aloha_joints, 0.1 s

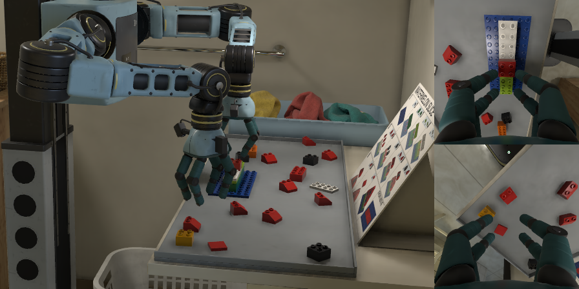R joints 35 87 -44 127 83 -84 -11, 361 -341 100, 0 0 -100, 64 77 1, 42, tips 18 -30 131, 19 29 131, -19 30 131, -19 -29 131. L joints 91 23 -101 109 -92 80 -94, 382 21 93, 0 0 -100, -100 1 0, 27, tips 18 21 131, 19 -21 131, -19 -21 131, -19 20 131. Torso joints 681. Base. Camera 552 -1675 559, -12 96 -26, 99 13 3
[1.594, 0.404, -1.764, 1.908, -1.610, 1.392, -1.642, 0.24, 0.018, 0.021, 0.131, 0.019, -0.021, 0.131, -0.019, -0.021, 0.131, -0.019, 0.020, 0.131, 0.608, 1.525, -0.762, 2.218, 1.446, -1.465, -0.192, 0.38, 0.018, -0.030, 0.131, 0.019, 0.029, 0.131, -0.019, 0.030, 0.131, -0.019, -0.029, 0.131, 0.681, 0.000, 0.000, 0.000]

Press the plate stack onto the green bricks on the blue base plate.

[1.596, 0.404, -1.761, 1.908, -1.606, 1.395, -1.642, 0.23, 0.018, 0.021, 0.131, 0.019, -0.021, 0.131, -0.019, -0.021, 0.131, -0.019, 0.021, 0.131, 0.608, 1.525, -0.762, 2.218, 1.446, -1.465, -0.192, 0.38, 0.018, -0.030, 0.131, 0.019, 0.030, 0.131, -0.019, 0.029, 0.131, -0.019, -0.029, 0.131, 0.681, 0.000, 0.000, 0.000]
